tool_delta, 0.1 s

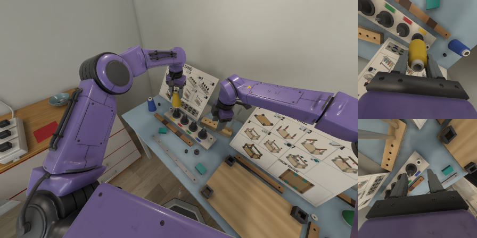R 188 461 357, 0 100 0, 10 0 -99, 50. L -15 441 555, 0 100 0, -91 0 41, 45. Base. Camera 1443, 0 76 64, 100 0 0

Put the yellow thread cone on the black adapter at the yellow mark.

R500500500500500500500 L500500503500500500490 B500500500
